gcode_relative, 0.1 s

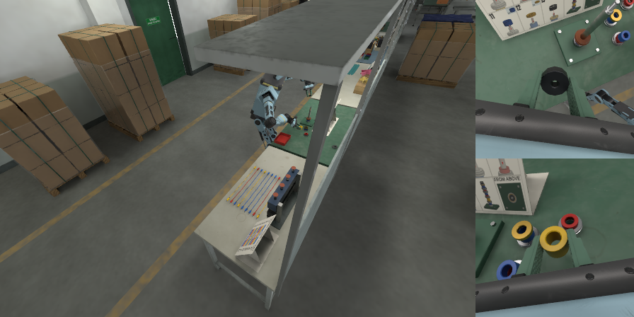R 427 -277 902, 84 4 -54, 5 -100 0, 36. L 460 156 1084, 31 -38 -87, -77 -64 0, 38. Base. Camera 442 -2267 2272, -28 67 -69, 94 32 -7

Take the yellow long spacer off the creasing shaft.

T1 G91 G1 X-2.5 Y-5.1 Z-9.1 A0.0 B0.0 C0.0 S0.0
T2 G91 G1 X0.0 Y0.0 Z0.0 A0.0 B0.0 C0.0 S32.5
